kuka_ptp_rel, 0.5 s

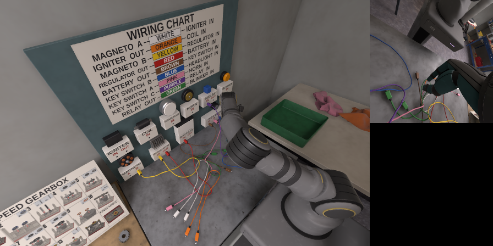R joints -41 60 -75 95 -124 -98 -20, 431 -43 164, 22 -4 -97, -87 45 -22, 4, tips 13 27 104, 13 52 105, 5 37 62. Torso joints 596. Base. Camera 125 401 800, 60 -40 -69, -62 -78 -8

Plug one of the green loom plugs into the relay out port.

PTP_REL {A1 1.77, A2 -3.15, A3 6.43, A4 11.44, A5 20.55, A6 4.83, A7 11.73}
GRIP(4.6)
